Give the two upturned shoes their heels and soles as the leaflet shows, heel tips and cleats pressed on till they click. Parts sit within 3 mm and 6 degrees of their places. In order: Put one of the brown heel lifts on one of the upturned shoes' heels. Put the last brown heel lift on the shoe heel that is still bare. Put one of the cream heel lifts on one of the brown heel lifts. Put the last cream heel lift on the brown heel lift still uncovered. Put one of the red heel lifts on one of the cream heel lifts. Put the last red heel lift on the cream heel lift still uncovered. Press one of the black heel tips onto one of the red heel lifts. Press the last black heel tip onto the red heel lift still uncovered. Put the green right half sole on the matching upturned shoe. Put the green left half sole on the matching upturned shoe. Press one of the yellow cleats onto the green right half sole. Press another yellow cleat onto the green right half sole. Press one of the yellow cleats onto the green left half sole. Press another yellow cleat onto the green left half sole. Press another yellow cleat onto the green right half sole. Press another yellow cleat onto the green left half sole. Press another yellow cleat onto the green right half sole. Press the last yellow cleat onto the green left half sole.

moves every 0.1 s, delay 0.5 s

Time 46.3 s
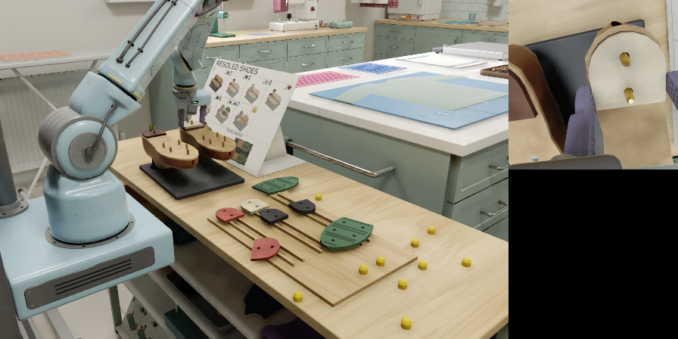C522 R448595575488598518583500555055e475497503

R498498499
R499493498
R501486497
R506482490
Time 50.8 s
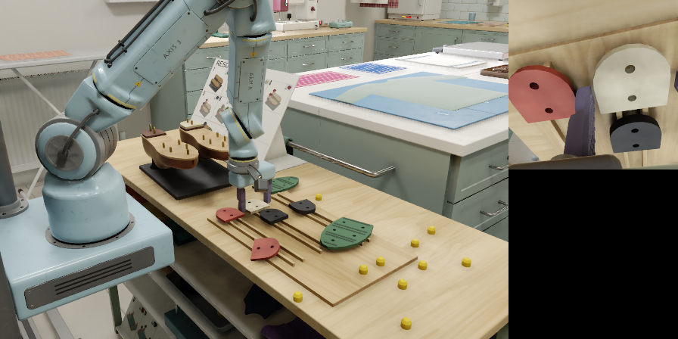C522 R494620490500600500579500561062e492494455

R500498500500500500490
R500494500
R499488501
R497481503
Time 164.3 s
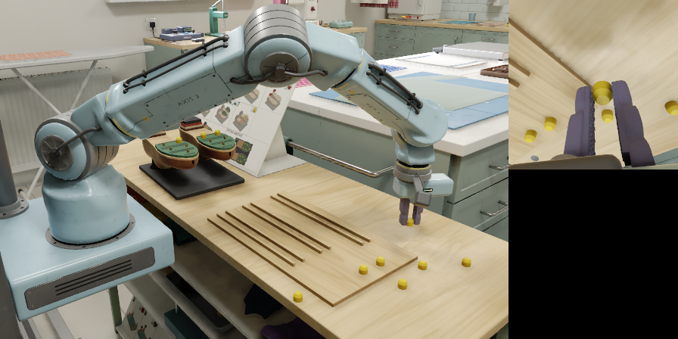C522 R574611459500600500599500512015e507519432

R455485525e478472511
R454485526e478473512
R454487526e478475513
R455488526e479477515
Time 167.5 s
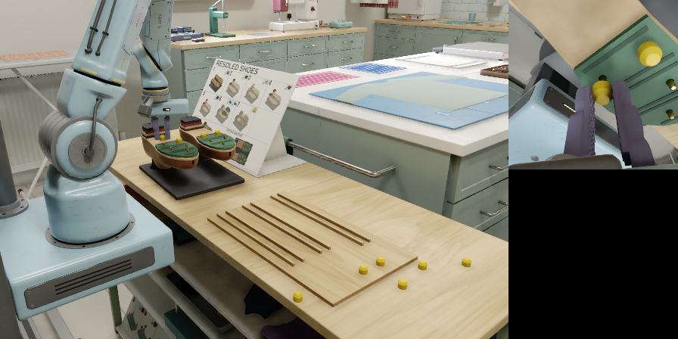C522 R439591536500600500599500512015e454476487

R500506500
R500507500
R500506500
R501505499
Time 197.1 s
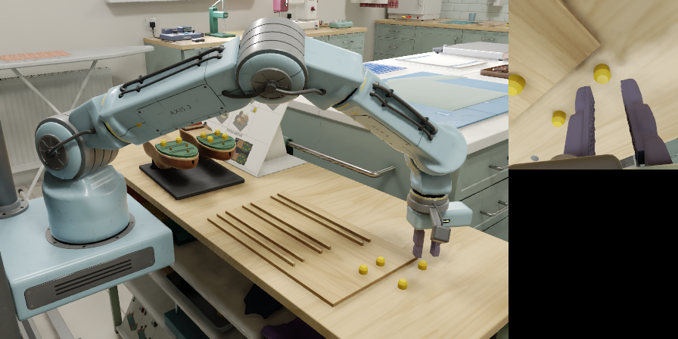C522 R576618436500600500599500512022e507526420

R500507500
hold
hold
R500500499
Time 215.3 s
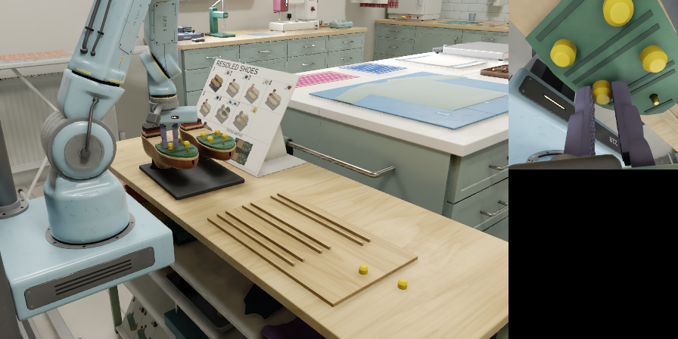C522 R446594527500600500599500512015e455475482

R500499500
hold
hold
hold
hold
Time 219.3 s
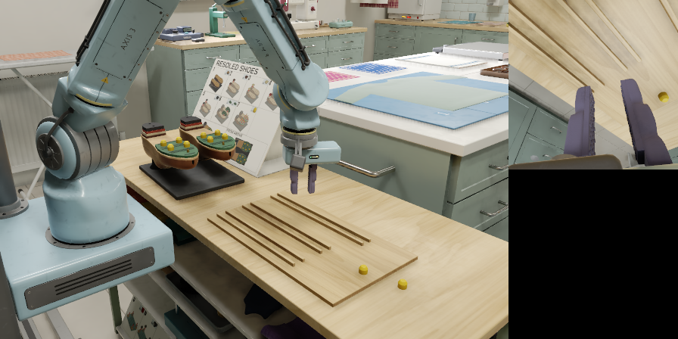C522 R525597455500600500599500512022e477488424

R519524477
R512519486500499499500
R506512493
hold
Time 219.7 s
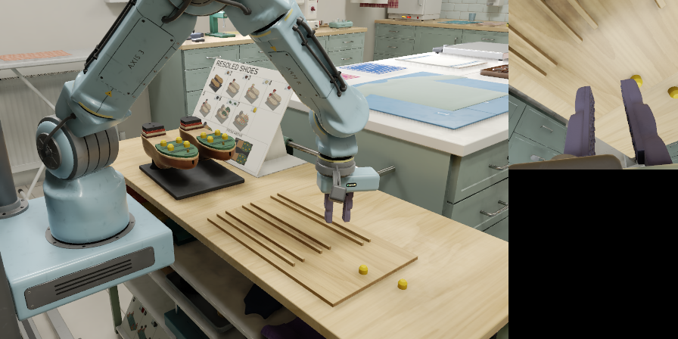C522 R539605439500600500599500512022e486499415

R501500500
hold
hold
R500504500
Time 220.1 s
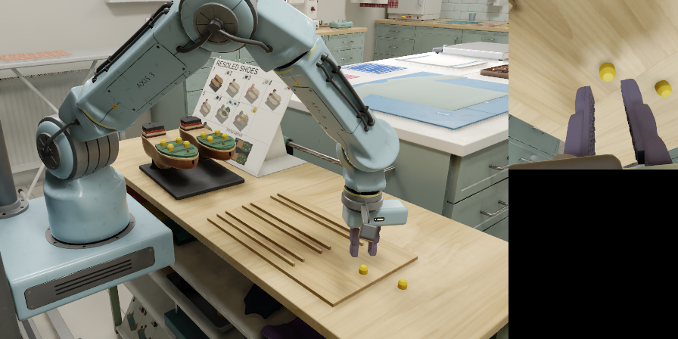C522 R546615430500600500599500512022e491507410

R500508501
R500510501
R499510500
R499510500
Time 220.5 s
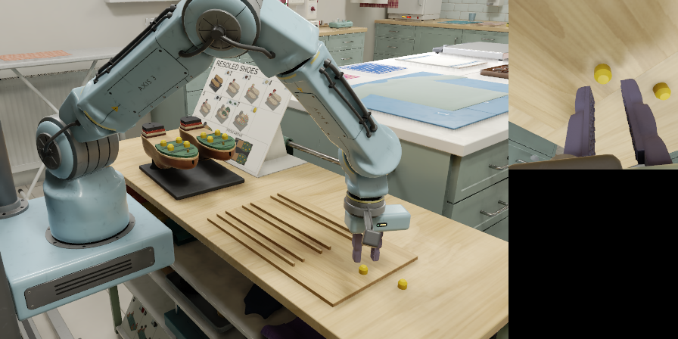C522 R547616430500600500599500513022e491507411

R500507500
R501503500
R500501500
hold
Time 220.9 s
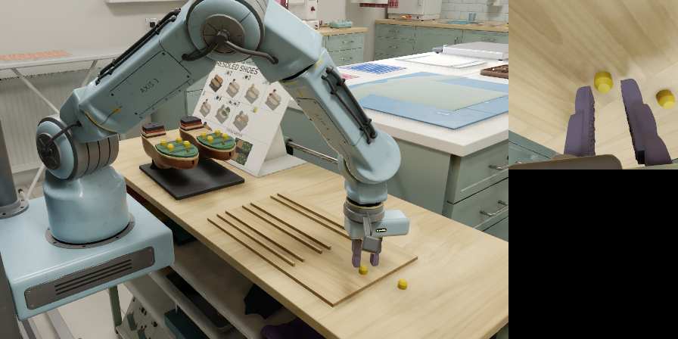C522 R547620430500600500599500512022e493510411

R500500500
R500500500500500500478
R500500500
hold
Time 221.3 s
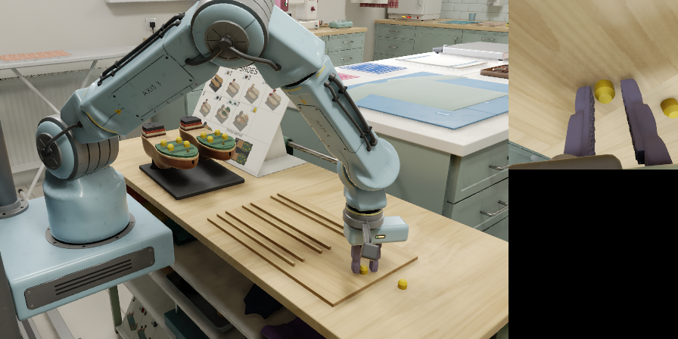C522 R547622430500600500599500513022e493511411

hold
hold
hold
hold
R500496500
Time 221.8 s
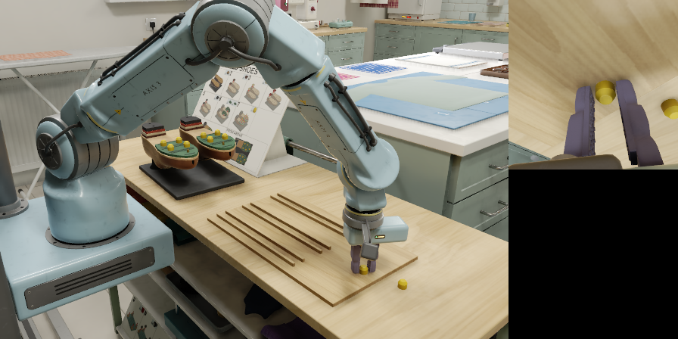C522 R547622430500600500599500513015e493511411

R500491500
R499484502e492492498
R497478504
R496478506
R496484506
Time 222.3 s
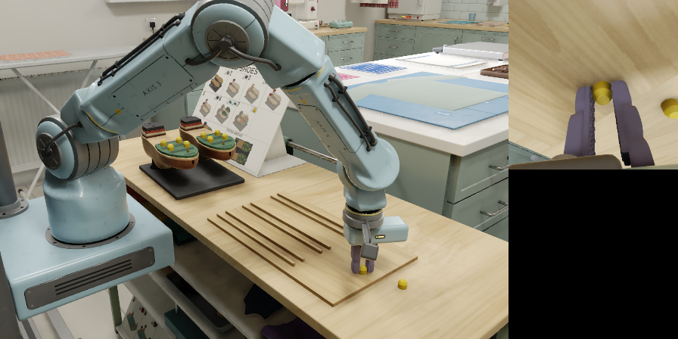C522 R547621430500600500599500513015e493510411

R497492503
R499497501
hold
hold
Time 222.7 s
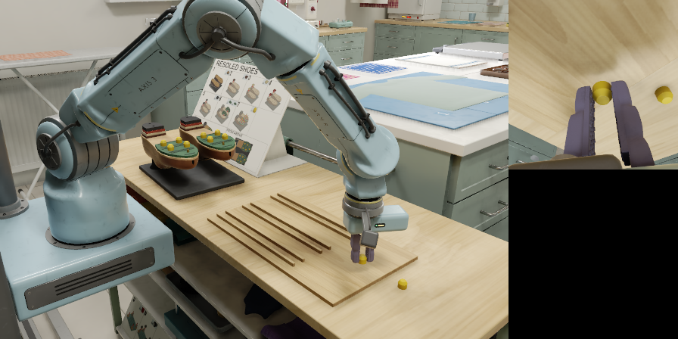C522 R546613431501600500599499512015e489505411

R497494506
R492487513
R484482524
R478480533
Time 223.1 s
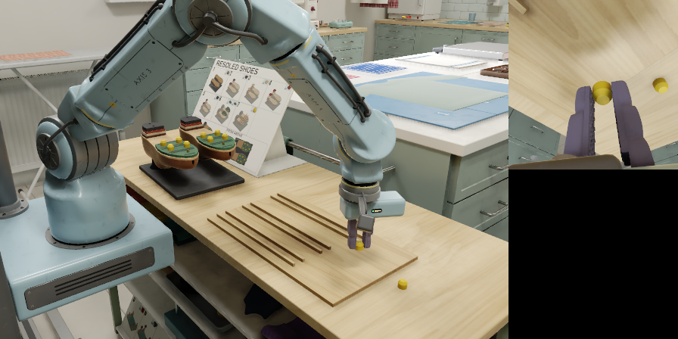C522 R545610433500600500599500512015e488504412

R474480539
R472482542
R471484544e489481523
R471486544e490483523
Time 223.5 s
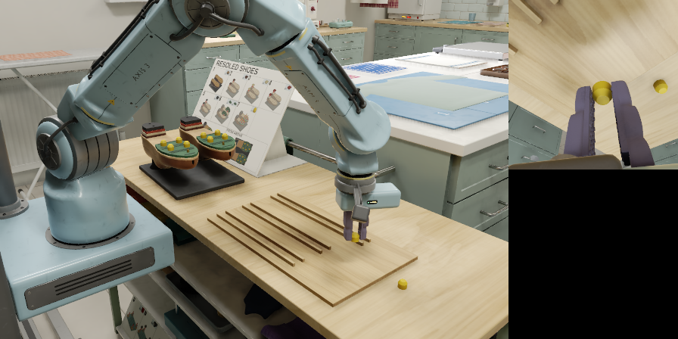C522 R541605439501600500599499512015e485499415

R471488544e490485525
R471489545e490487526
R471490545e491488527
R471491545e492490527
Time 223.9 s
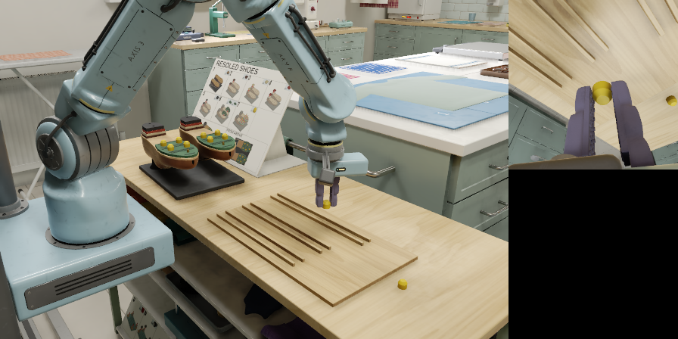C522 R530597457501600500599499512015e479489426

R470493546e493492527
R471493545
R472494544
R470495545
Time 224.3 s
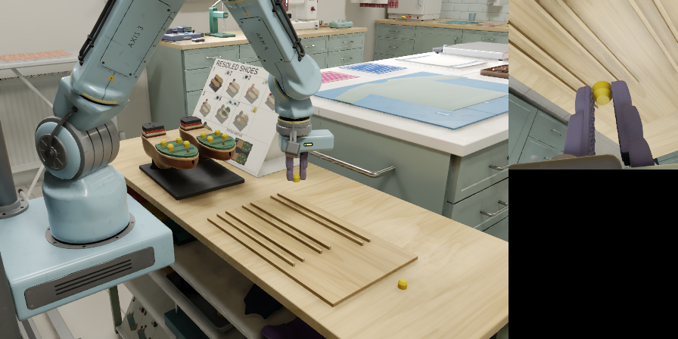C522 R517592477501600500599499513015e475482437

R470496546
R471497546
R471499546
R471501545e503505530
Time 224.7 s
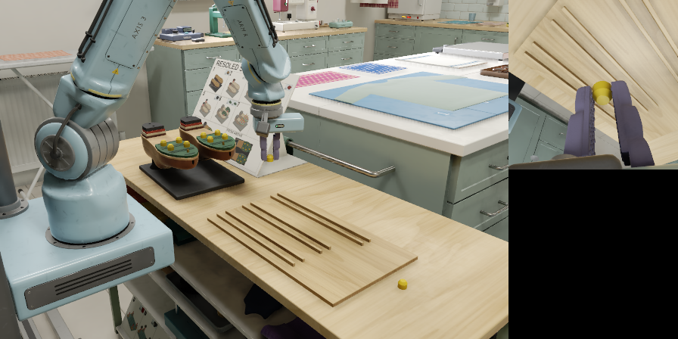C522 R504589497500600500599500512015e472479449

R473503542e505507530
R475505540500500500500e504508531
R481507530
R488506519
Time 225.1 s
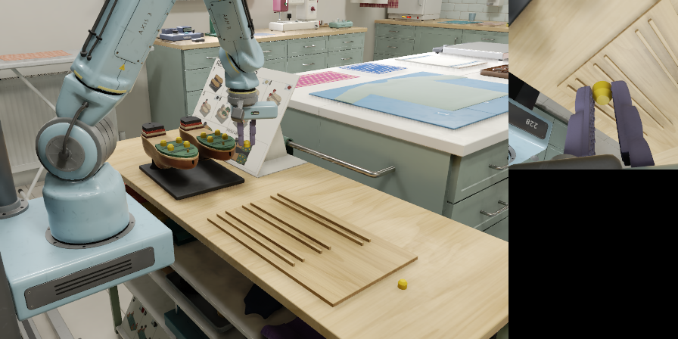C522 R490588518500600500599500513015e470479463

R495504508
R499501502
R500500500
hold
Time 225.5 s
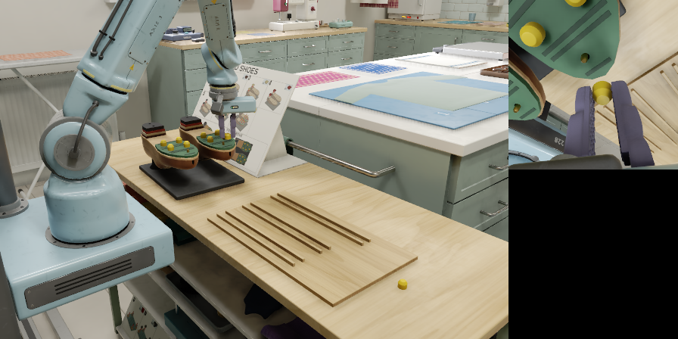C522 R480590534500600500599500512015e472482476

hold
R500501499
R500503499
R500504499
R499505500
R500506500
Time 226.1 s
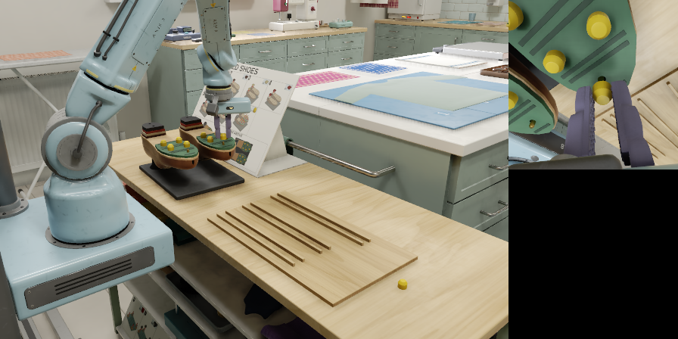C522 R478591537500600500599500512015e472483478

R500507500
R500507500
R500506500
R500504500
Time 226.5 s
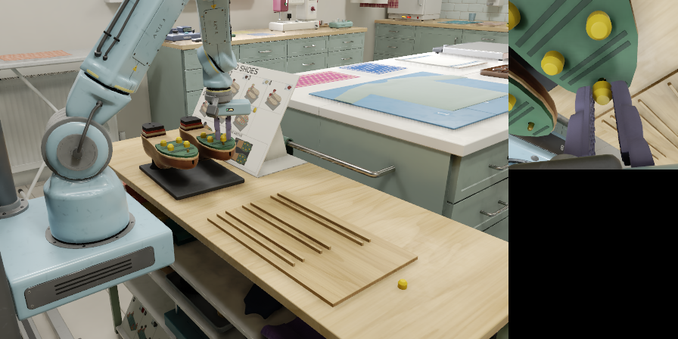C522 R478593536500600500599500512015e473483479

R500504500500500501500
hold
hold
R500501500
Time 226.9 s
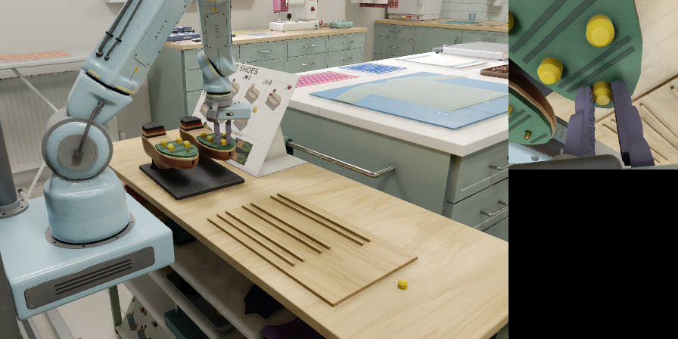C522 R478595536500600500599500512015e474484480

R500499500
R500498500500500500500
hold
hold
hold
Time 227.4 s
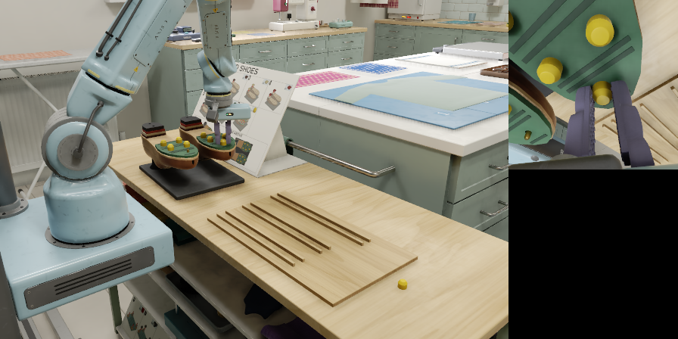C522 R478595536500600500599500512015e474484480

hold
R500498500500500500514
R500498500500500500508
hold
R500500500
R500499500
R499498500
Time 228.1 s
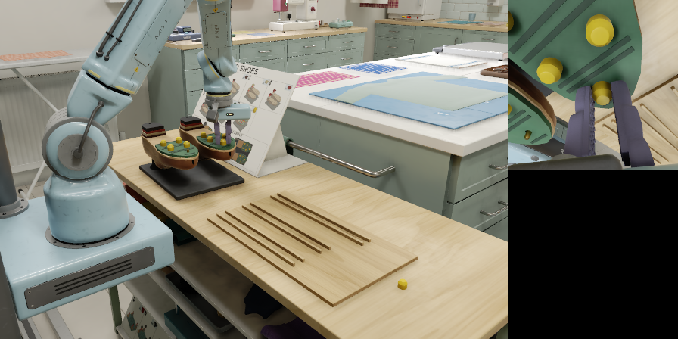C522 R478595536500600500599500512015e474484480

R498494500
R499488500
R503486495
R509489487
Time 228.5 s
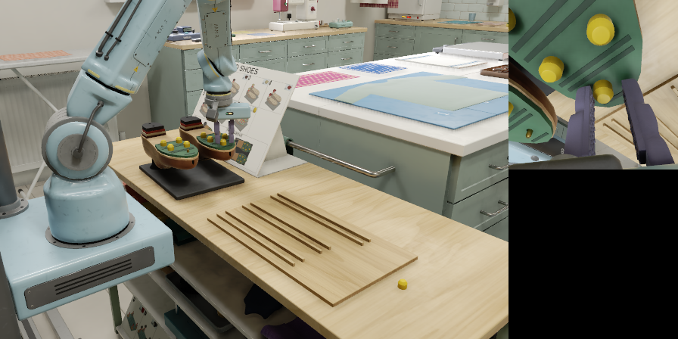C522 R478594536500600500599500512023e473484479

R517494477
R524498467
R528501461
R530502458e505499470
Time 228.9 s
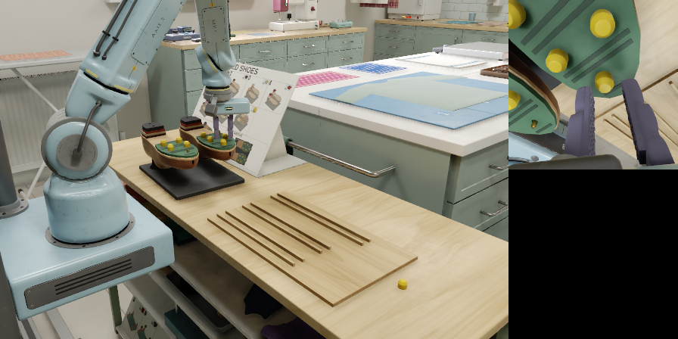C522 R478590535500600501599500512023e471482477

R531504459e507501471
R531505459e506503473
R530506459e506504474
R530507459e507505474
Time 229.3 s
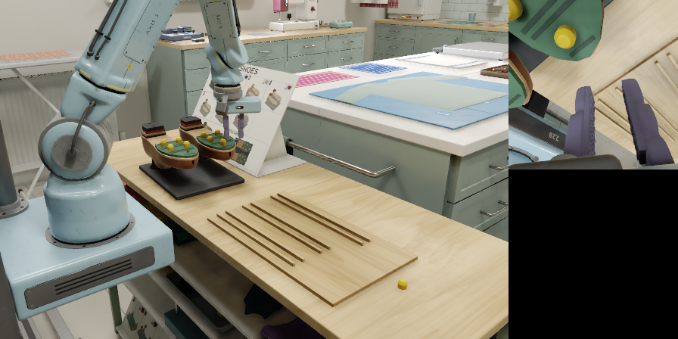C522 R488588522500600501599500512023e471479466

R531507459e509506474
R530508459
R530509458
R530509459
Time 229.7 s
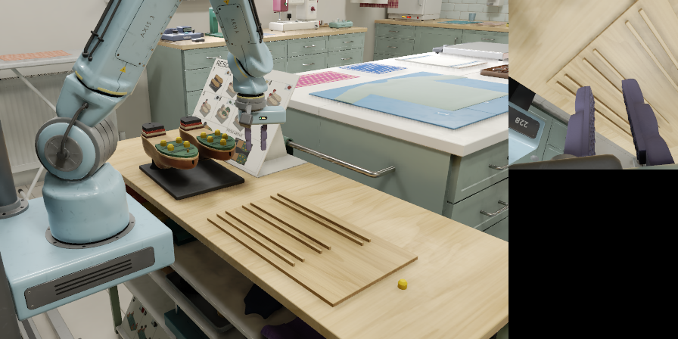C522 R502590503500600501599500512023e474480453

R531509459
R531509459
R531510459
R530511460e511517474
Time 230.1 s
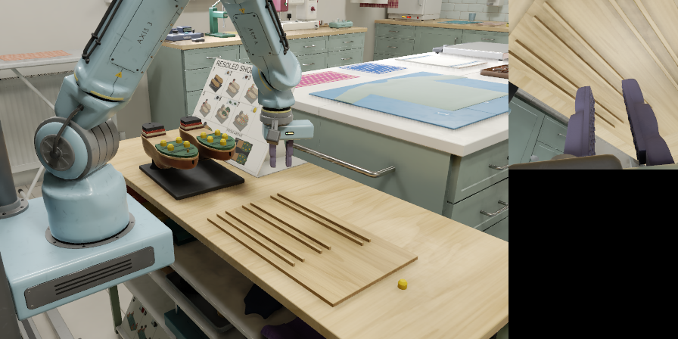C522 R515594485500600500599500512023e478483442

R530512459e511519473
R530512460
R530513460
R531514459
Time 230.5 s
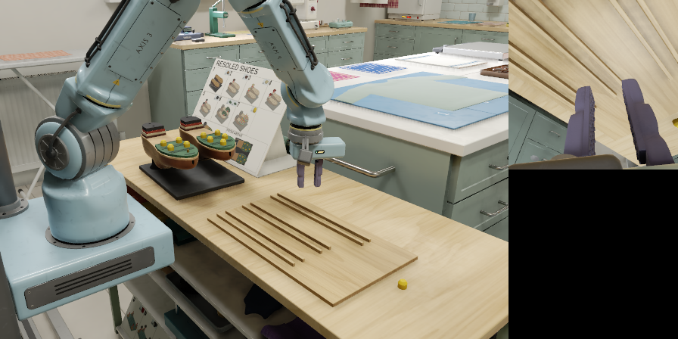C522 R529598467500600500599500512023e482489431

R530515460
R530516461
R528518462
R526520465
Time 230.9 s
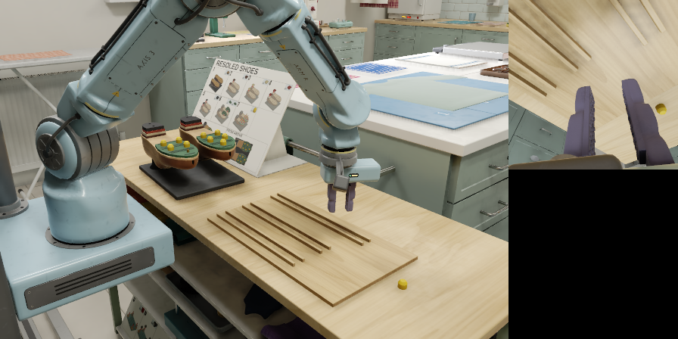C522 R542604448500600500599500512023e487498420

R521519472e510527484
R514514482e507520489
R508509490e504511495
Re502504499
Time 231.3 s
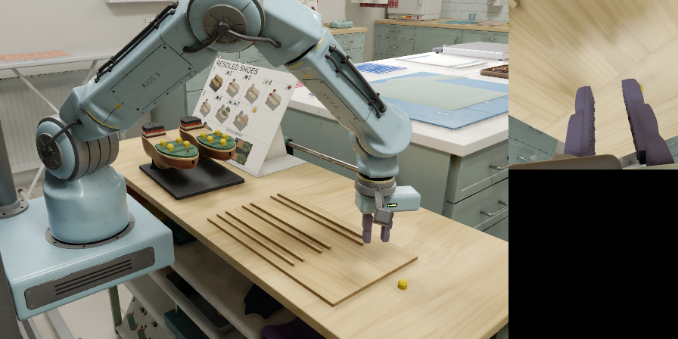C522 R555611431500600500599500512023e493509412

hold
R500499500
hold
R500502500
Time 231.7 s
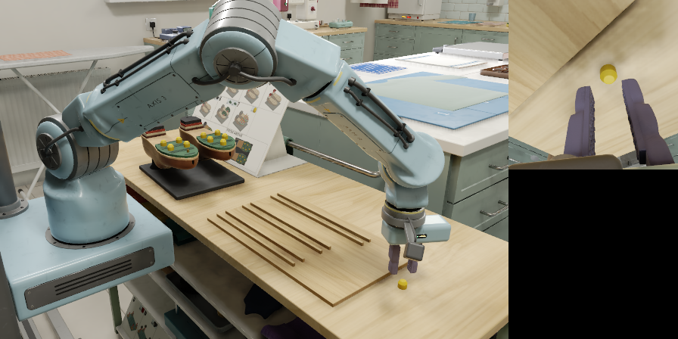C522 R562618422500600500599500512023e497518407

R501505500500499500500
R501509500
R501510501
R500510501
R500509500
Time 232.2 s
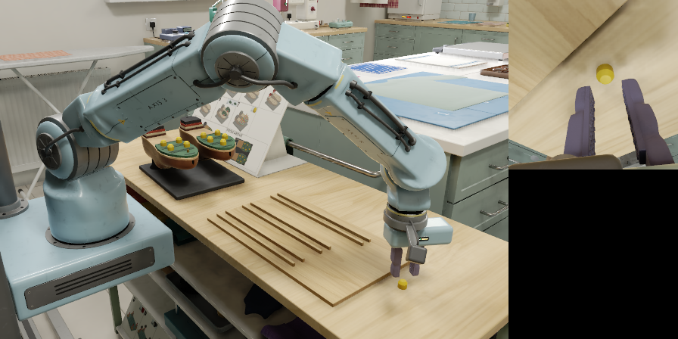C522 R562618421500600500599500512023e497519407

R500506499
hold
hold
hold
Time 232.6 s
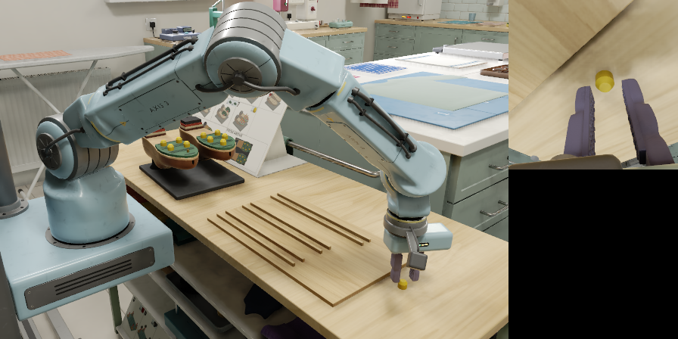C522 R562621422500600500599500513023e498521407

R500500500501500500477
hold
R500500500500500500500
hold
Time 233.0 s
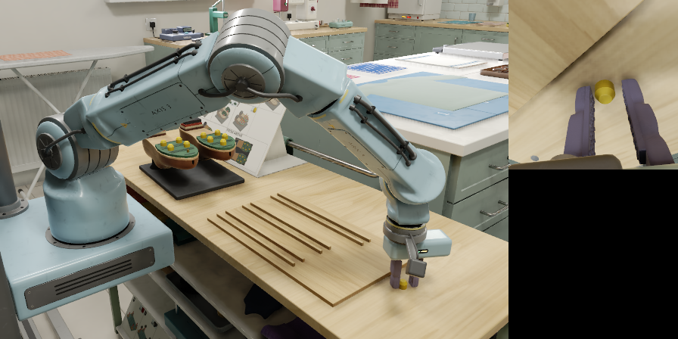C522 R562624421500600500599500513023e499522407

hold
hold
hold
hold
R499498500
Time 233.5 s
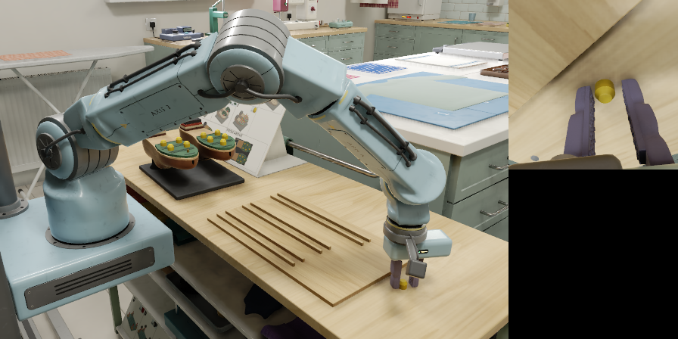C522 R562624421500600500599500513023e499522407

R499494500
R499488501
R498480503
R496477504
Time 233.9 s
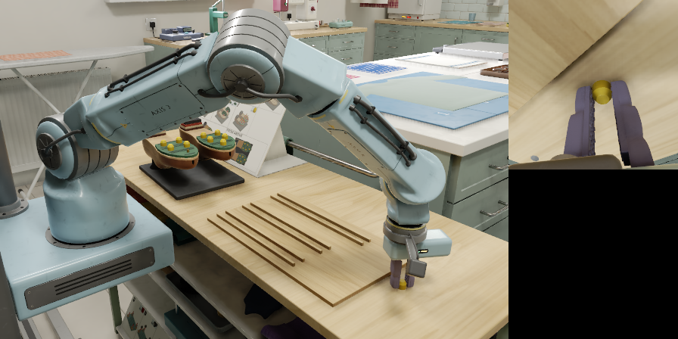C522 R562624421500600500599500513014e499522407

R495480505
R496488504
R498495502
R499499500
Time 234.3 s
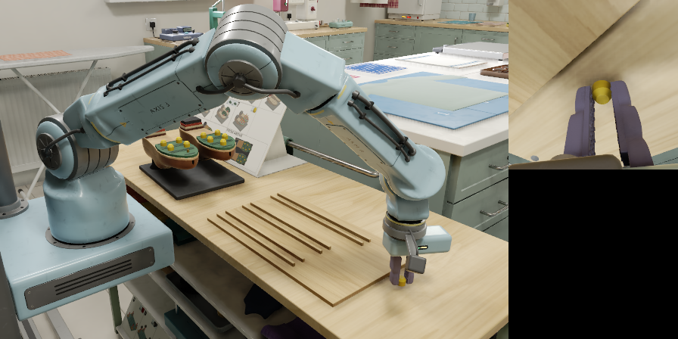C522 R562620422500600500599500513014e497518408

hold
hold
R495495505
R489489511
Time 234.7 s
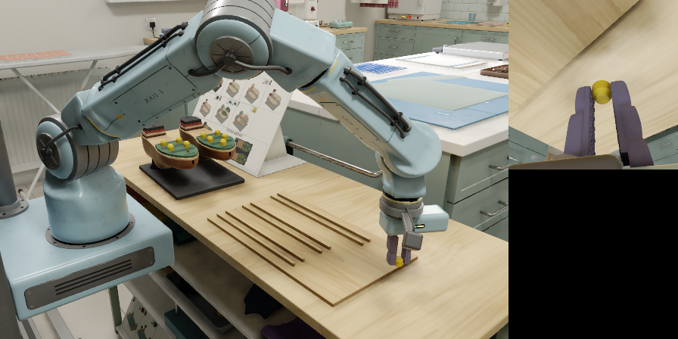C522 R560612424500600500599500513014e494514409

R480483519
R472481526
R466481532
R464483534
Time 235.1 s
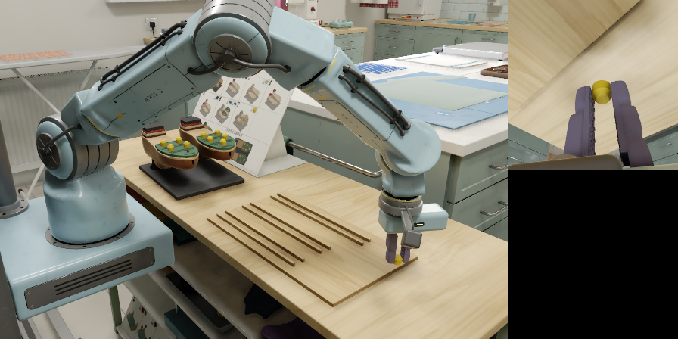C522 R559611424500600501599500513014e494513409

R463485535e482474516
R463487535e483477516
R463488535e483478519
R462489536e483478521
